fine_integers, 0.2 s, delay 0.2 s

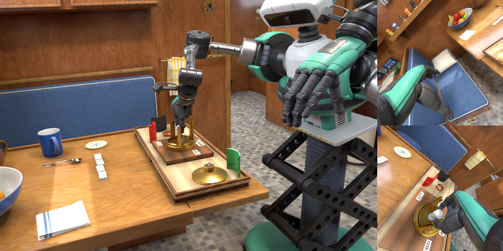R 494 -153 117, 0 0 -100, -5 -100 0, 14, tips 14 27 124, 15 66 126, 6 45 62, -10 43 56, -22 41 51. L 410 400 300, 0 0 -100, -100 0 0, 96, tips 15 12 123, 21 -106 124, 4 -106 125, -13 -107 122, -28 -104 102. Base. Camera 807 832 471, -31 -89 -32, -94 35 -5
49402,-15269,11668,31375,-800,16,1392,1396,2686,12404,1505,6649,12589,632,4505,6241,-1010,4259,5568,-2195,4148,5073,40977,40001,30035,22214,-22210,-10,9600,1505,1199,12309,2110,-10567,12423,399,-10621,12529,-1254,-10689,12154,-2814,-10438,10221,0,0,0

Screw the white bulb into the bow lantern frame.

49500,-15215,12407,30172,8730,24,1836,1371,2391,12401,1505,6949,12589,629,4511,6239,-1022,4282,5539,-2156,4148,5072,40990,39994,30048,22222,-22202,0,9600,1505,1199,12309,2110,-10567,12423,399,-10621,12529,-1254,-10689,12155,-2814,-10438,10221,9,-2,-1
